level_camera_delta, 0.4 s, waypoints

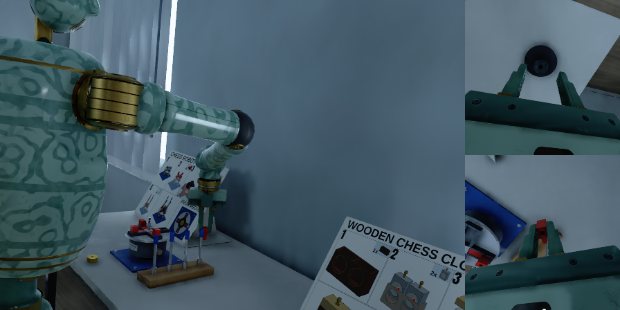R -43 418 1377, 1 100 0, 100 -1 -1, 16. L -518 473 1636, -1 100 0, -63 0 78, 52. Base. Camera 528, 1 13 99, 100 -10 0

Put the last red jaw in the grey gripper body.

R432476510500557500484 L500500500
